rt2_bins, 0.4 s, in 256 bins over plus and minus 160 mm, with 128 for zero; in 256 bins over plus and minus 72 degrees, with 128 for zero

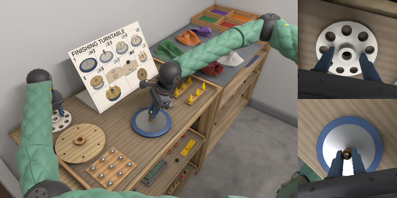R 692 143 68, 11 32 -94, 94 -34 0, 19. L 955 476 33, 0 0 -100, 21 -98 0, 56. Camera 162 564 761, 59 -45 -67, -61 -80 0

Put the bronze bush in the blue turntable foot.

0 128 128 127 128 128 128 187 128 128 128 128 128 128 212
